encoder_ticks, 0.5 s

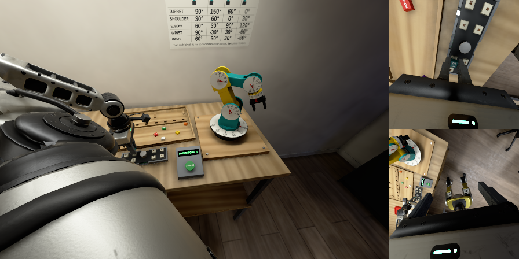R joints 156 -5 -140 46 -12 112 -146, 402 -40 536, 0 0 -100, 0 -100 0, 110. L joints 43 124 -86 129 87 -46 -25, 158 473 59, 0 0 -100, -53 -85 0, 18. Torso joints 462. Base. Head 45 43. Camera 99 59 480, 52 52 -68, 71 -71 0
3824,1990,453,2572,1908,3319,388,110,2539,3460,1070,3521,3041,1519,1766,18,462,0,0,2048,2559,2538

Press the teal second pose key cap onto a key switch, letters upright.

3824,1990,454,2571,1908,3319,388,110,2533,3444,1057,3513,3022,1534,1773,10,462,0,0,2048,2559,2538
